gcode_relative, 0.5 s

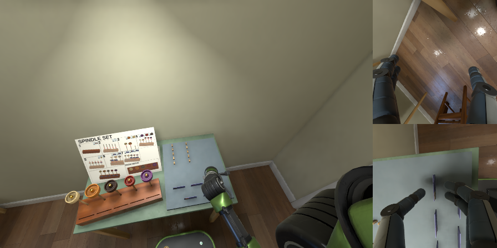R 390 -224 892, 14 -33 -93, -99 -5 -13, 36, tips 0 -27 145, 12 26 147, -12 26 147. L 112 558 743, 30 29 -91, -71 -57 -42, 126, tips 0 75 145, 12 -74 147, -12 -74 147. Base. Head -9 49. Camera 108 -17 1716, 65 -10 -75, -15 -99 0

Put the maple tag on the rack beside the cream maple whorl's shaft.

T1 G91 G1 X-0.2 Y0.5 Z0.1 A-0.2 B0.0 C0.0 S34.9
T1 M100 (index) 0.0 -1.1 0.1
T2 G91 G1 X-0.1 Y0.4 Z-0.3 A-0.1 B0.0 C0.0 S126.1
M100 (base) 0.0 0.8 0.0
